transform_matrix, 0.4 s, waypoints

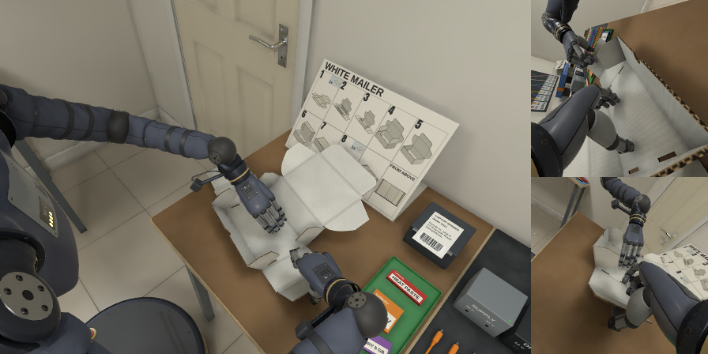R 501 -249 845, 4 29 -96, 12 95 29, 31, tips 16 15 107, 16 79 108, 6 43 74, -10 40 66, -21 39 59. L 532 -42 818, 36 -6 -93, 7 100 -4, 83, tips 12 4 123, 19 -92 125, 4 -94 125, -13 -95 122, -28 -96 107. Base. Camera 244 -478 1569, 37 55 -75, 83 -55 1
right matrix: -0.992 0.120 0.036 0.501 0.125 0.949 0.288 -0.249 0.000 0.290 -0.957 0.845; gripper: 0.031; thumb: 0.016 0.015 0.107; index: 0.016 0.079 0.108; middle: 0.006 0.043 0.074; ring: -0.010 0.040 0.066; little: -0.021 0.039 0.059
left matrix: -0.930 0.070 0.360 0.532 0.053 0.997 -0.059 -0.042 -0.363 -0.036 -0.931 0.818; gripper: 0.083; thumb: 0.012 0.004 0.123; index: 0.019 -0.092 0.125; middle: 0.004 -0.094 0.125; ring: -0.013 -0.095 0.122; little: -0.028 -0.096 0.107
base: 0.000 0.000 0.000

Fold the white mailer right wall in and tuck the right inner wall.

right matrix: -0.992 0.118 0.044 0.507 0.126 0.919 0.375 -0.209 0.003 0.378 -0.926 0.897; index: 0.016 0.078 0.108; middle: 0.007 0.043 0.075; little: -0.021 0.039 0.060
left matrix: -0.936 0.076 0.344 0.535 0.061 0.997 -0.053 -0.038 -0.347 -0.029 -0.937 0.798; gripper: 0.079; thumb: 0.015 0.000 0.125; index: 0.021 -0.093 0.125; middle: 0.004 -0.093 0.125; little: -0.028 -0.096 0.106
